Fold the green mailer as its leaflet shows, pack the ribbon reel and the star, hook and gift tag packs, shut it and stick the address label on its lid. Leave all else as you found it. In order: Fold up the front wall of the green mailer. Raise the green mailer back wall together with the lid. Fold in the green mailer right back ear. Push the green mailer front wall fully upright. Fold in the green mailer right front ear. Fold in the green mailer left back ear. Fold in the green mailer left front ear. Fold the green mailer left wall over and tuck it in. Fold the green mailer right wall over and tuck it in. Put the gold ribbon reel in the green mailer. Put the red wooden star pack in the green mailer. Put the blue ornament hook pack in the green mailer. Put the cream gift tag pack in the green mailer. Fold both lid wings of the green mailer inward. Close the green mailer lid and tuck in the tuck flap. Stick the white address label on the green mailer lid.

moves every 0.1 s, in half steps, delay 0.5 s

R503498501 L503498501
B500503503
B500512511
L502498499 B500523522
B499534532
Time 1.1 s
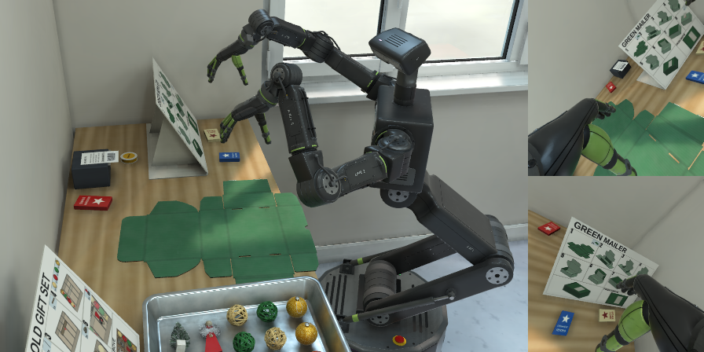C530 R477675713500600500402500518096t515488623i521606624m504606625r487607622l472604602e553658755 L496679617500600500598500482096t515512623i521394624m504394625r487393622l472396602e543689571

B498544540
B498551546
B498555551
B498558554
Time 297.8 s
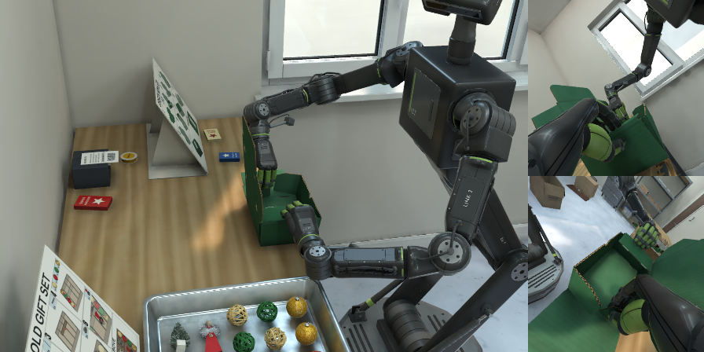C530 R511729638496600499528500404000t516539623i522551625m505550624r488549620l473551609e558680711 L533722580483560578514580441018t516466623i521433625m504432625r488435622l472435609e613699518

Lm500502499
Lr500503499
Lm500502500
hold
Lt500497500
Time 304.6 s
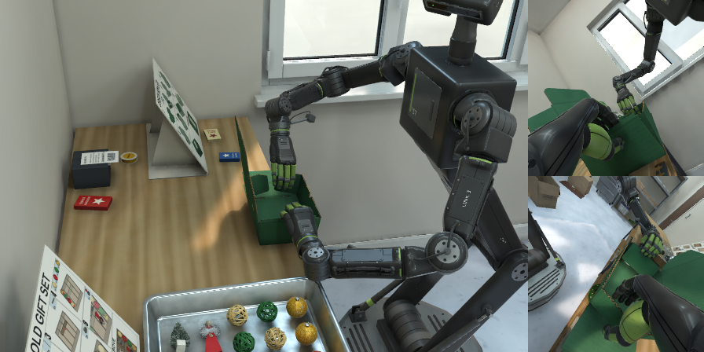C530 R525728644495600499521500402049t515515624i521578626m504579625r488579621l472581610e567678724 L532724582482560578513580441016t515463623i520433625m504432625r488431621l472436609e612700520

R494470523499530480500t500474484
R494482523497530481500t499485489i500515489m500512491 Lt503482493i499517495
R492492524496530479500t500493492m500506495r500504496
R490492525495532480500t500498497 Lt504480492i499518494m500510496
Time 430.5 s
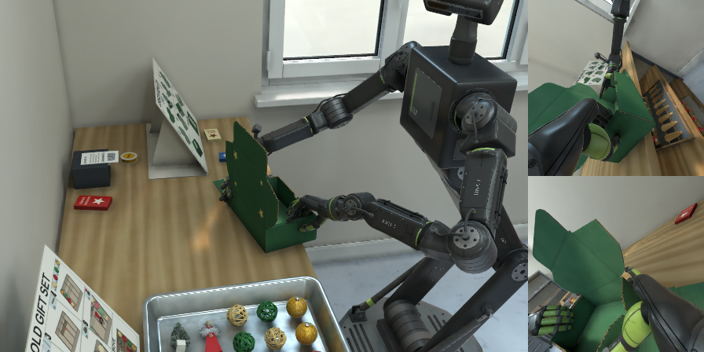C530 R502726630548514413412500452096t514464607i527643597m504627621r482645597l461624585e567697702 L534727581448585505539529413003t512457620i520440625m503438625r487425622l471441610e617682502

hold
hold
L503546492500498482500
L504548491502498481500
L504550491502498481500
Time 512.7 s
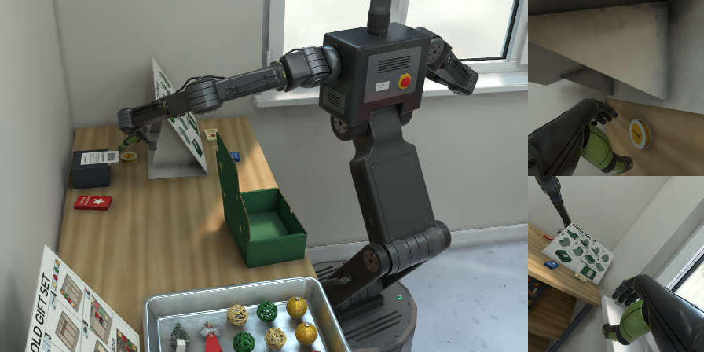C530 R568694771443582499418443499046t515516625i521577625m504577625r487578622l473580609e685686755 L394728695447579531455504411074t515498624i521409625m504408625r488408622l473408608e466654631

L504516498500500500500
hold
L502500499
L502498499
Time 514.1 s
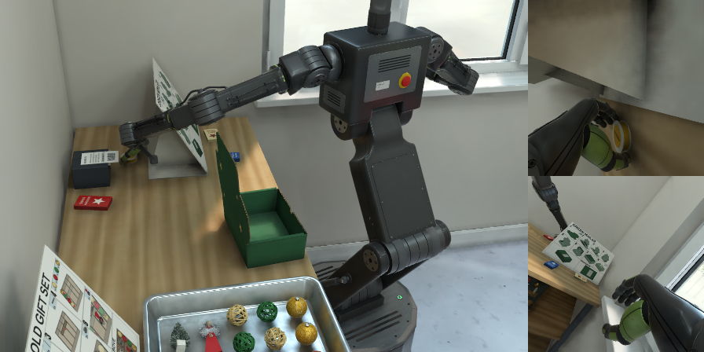C530 R568694771443582499418443499046t515516625i521577625m504577625r487578622l473580609e685686755 L394738695446578531455505411056t515489624i521418625m504418625r488418622l473420610e467665635

Lt502480497
L503490501t501479497i500514498m500508499r500503500l500502500
L503482501
L500472500500500500500i499515498m501506499l500502500e500492487
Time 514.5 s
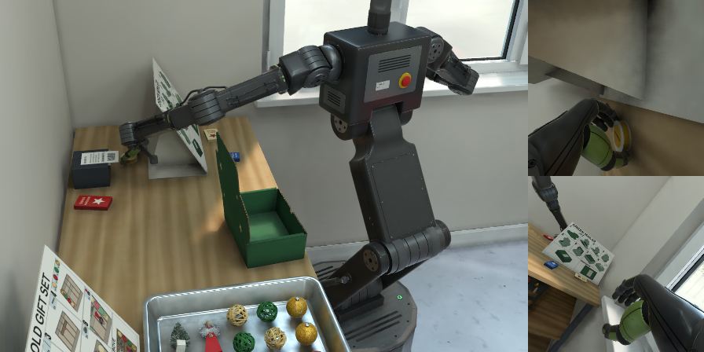C530 R568694771443582499418443499046t515516625i521577625m504577625r487578622l473580609e685686755 L394738695447578531455505411051t515488625i521420626m504423626r488426622l473424609e467665635

L501466502
L502464499
L502462499498500501500e504486485
L502464499
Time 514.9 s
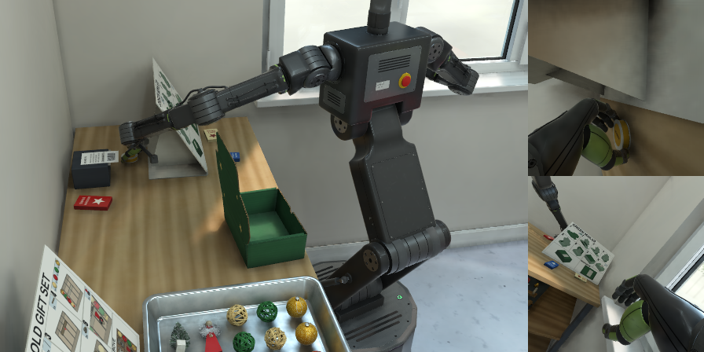C530 R568694771443582499418443499046t515516625i521577625m504577625r487578622l473580609e685686755 L394737695447579531455505411047t515485624i522420626m503425625r488428622l473425609e467664634

L503466501
L503472501e501490488
L502478499
L504488498498500501500
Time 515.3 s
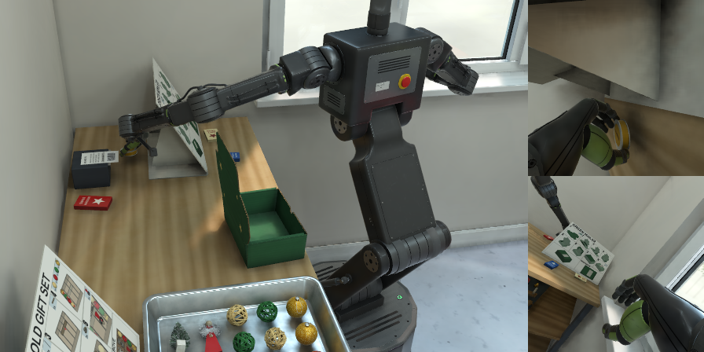C530 R568694771443582499418443499046t515516625i521577625m504577625r487578622l473580609e685686755 L394731695447579531455505411047t514485625i522420626m504425625r488429622l473427609e467661631

Lt503480497
hold
hold
L503480496
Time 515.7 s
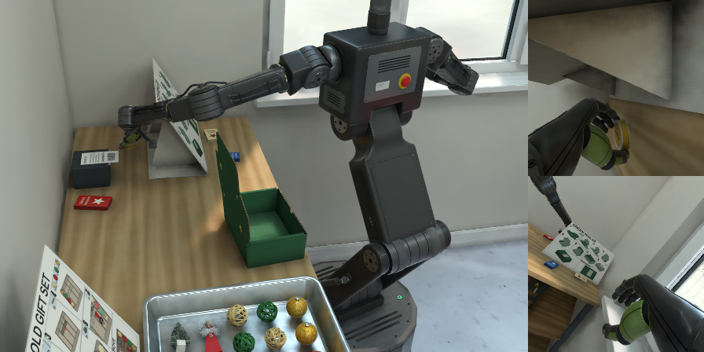C530 R568694772443582499418443499046t515516625i521577625m504577625r487578622l473580609e685686755 L394725695447579531455504411047t514485625i522420626m504425625r488429622l473427609e468658628

L502460490499498498500
L501438479496494497500
L502424468496492496500
L505424453495490494500
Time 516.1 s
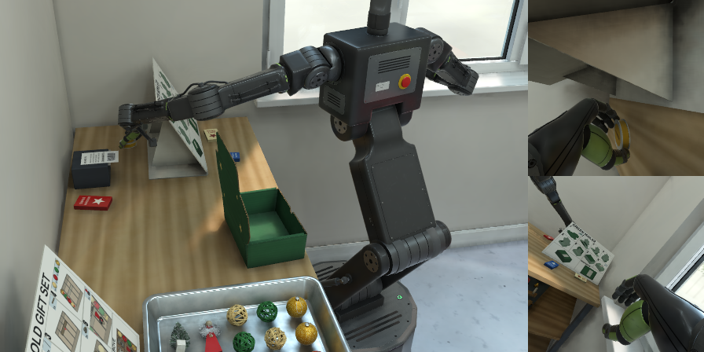C530 R568694771443582499418443499046t515516625i521577625m504577625r487578622l473580609e685686755 L394724695446579530455503411047t515485625i521420626m504425625r488429622l473427609e468657628

L511432441494488492500
L514440435496488493500
L516448429496488493500e526436467
L515454428496488493500e530458462
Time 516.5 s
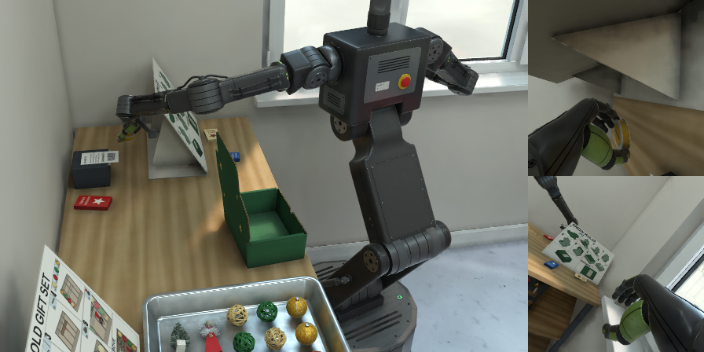C530 R568694772443582499418443499046t515516625i521577625m504577625r487578622l473580609e685686755 L394715692447580527458502409047t515485625i521420626m504425625r488429622l473427609e468652625

L517460427496488493500e532470461
L520464425496488491500e536476460
L526464427497488490500e539484458
L531466428498490492500e543488456
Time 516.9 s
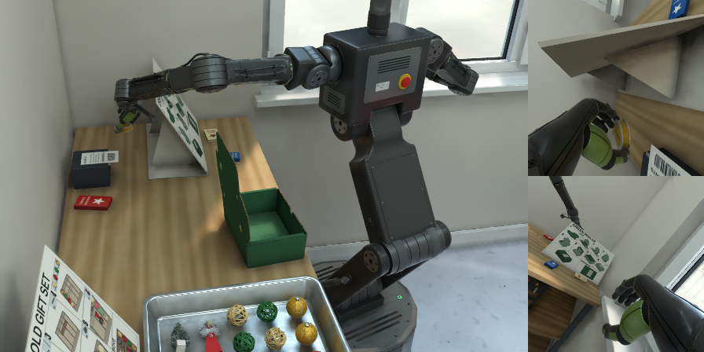C530 R568694771443582499418443499046t515516625i521577625m504577625r487578622l473580609e685686755 L396701678449584519466501406047t515485625i521420626m504425625r488429622l473427609e471634618

L539470431498490492500e546494454
L545470435498488492500e554496451
L555476441497488490500e560500450
L569486459498486492500e565498452
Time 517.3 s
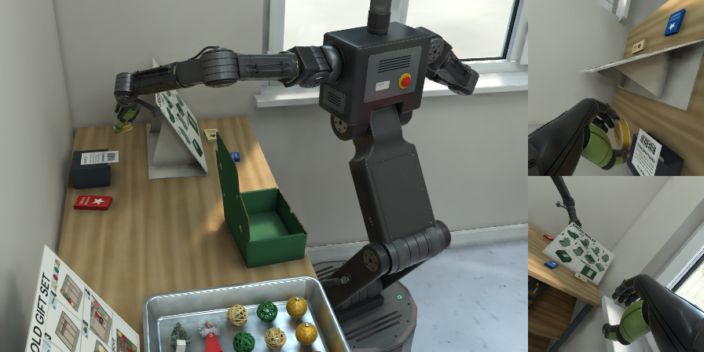C530 R568694771443582499418443499046t515516625i521577625m504577625r487578622l473580609e685686755 L400693662452587513475501403047t515485625i521420626m504425625r488429622l473427609e479626609

L579494478498486492500e571498455
L584496498497486495500t501480496e572494461
L585496513499488498500
L584498520501492497500
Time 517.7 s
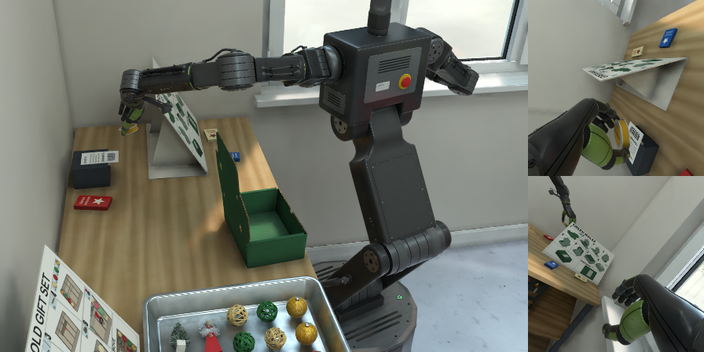C530 R568694771443582499418443499046t515516625i521577625m504577625r487578622l473580609e685686755 L409687647457590508484501401047t515485625i521420626m504425625r488429622l473427609e489624599

L581500522501492497500
L566502520e542466495
L548502516499496498500
L525502510
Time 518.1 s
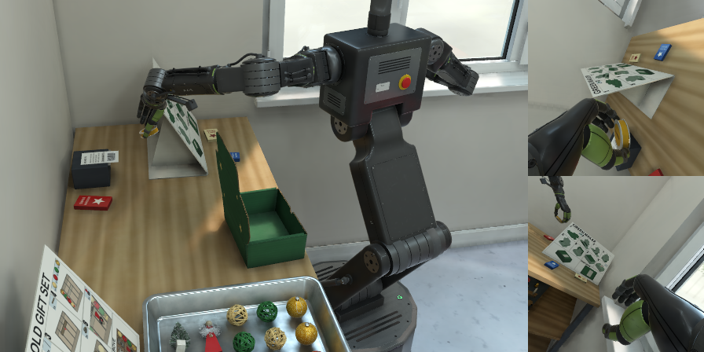C530 R568694771443582499418443499046t515516625i521577625m504577625r487578622l473580609e685687755 L426686642460592502494500400047t515485625i521420626m504425625r488429622l473427609e505623589

hold
L499498503
hold
hold
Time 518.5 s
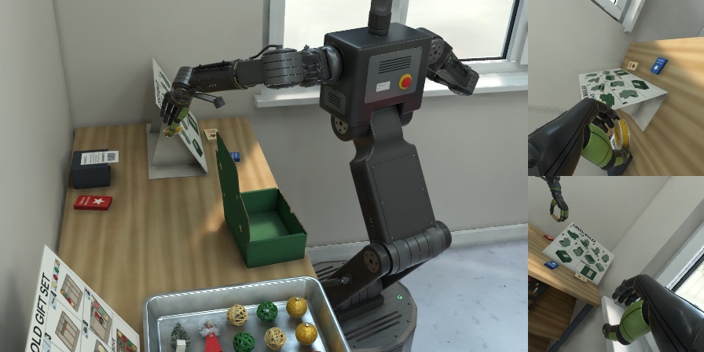C530 R568694771443582499418443499046t515516625i521577625m504577625r487578622l473580609e685686755 L440686646461592501499500400047t515485624i521420626m504425625r488429622l473427609e517617586

hold
L499498503
hold
hold
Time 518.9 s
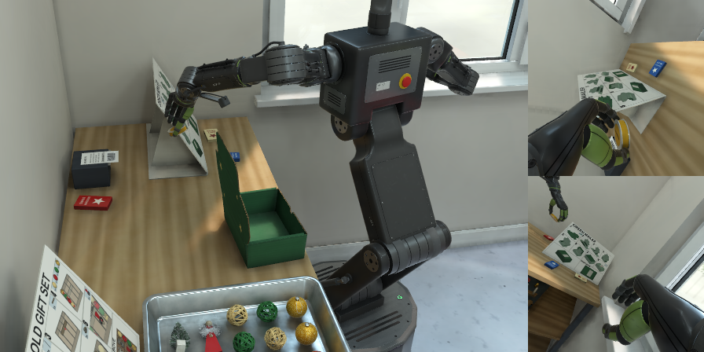C530 R568694771443582499418443499046t515516625i521577625m504577625r487578622l473580609e685686755 L444687647461592500500500400047t515485624i521420626m504425625r488429622l473427609e518615586

hold
B499496500
B495486500
L504496503 B490472500
L511492504 B485459500
B482450500
B481448500
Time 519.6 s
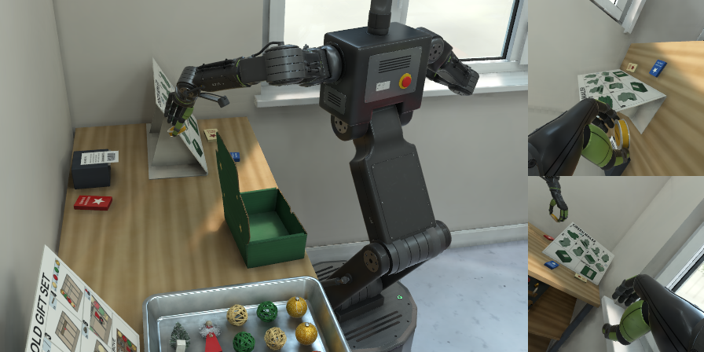C530 R568694771443582499418443499046t515516625i521577625m504577625r487578622l473580609e685686755 L443687647461592500500500400047t515485624i521420626m504425625r488429622l473427609e518615586

B483453500
B487463499
B492476499
B496491500
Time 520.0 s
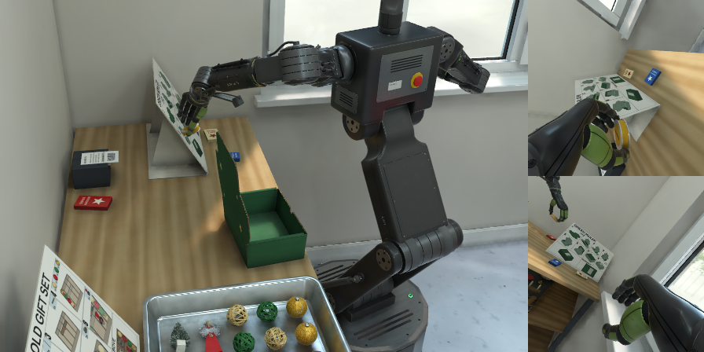C530 R581694774443582499418443499046t515516625i521577625m504577625r487578622l473580609e697686757 L457687650462592500500500400047t515485624i521420626m504425625r488429622l473427609e530614588

B493501501
B484504500
B472504499
B462505499
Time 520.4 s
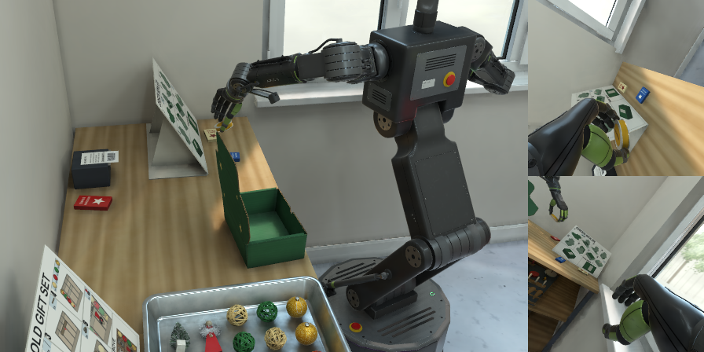C530 R602694778442582499418442499046t515516625i521577625m504577625r487578622l473580609e718686761 L478685654461592500500500400047t515485624i521420626m504425625r488429622l473427609e550615593

B453506500
L505496497501500502500 B447507500
L498500501 B443508500
B443508499
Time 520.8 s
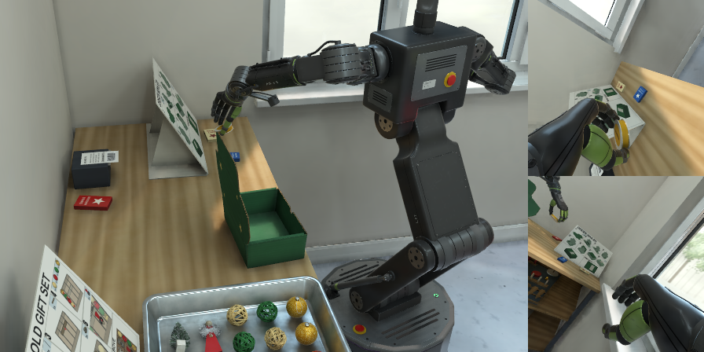C530 R603694775443582499418443499046t515516625i521577625m504577625r487578622l473580609e721686758 L478688651462592500500500400047t515484624i521420626m504425625r488429622l473427609e553615590

B445508499
B448508499
B453507500
B461505500
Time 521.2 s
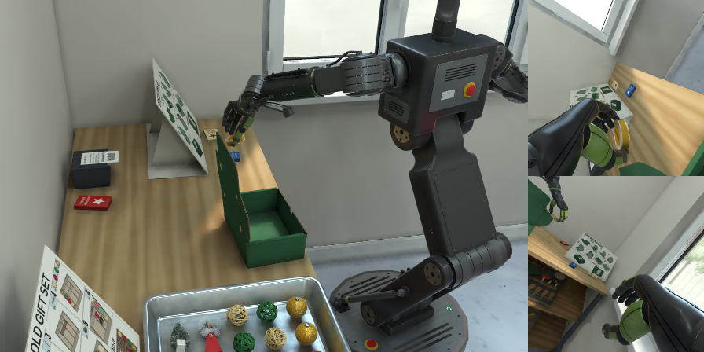C530 R613694754443582499418443499046t515516625i521577625m504577625r487578622l473580609e729686740 L488686631461592500500500400047t515484624i521420626m504425625r488429622l473427609e562615572

B471504500
B482503500
B492501500
hold
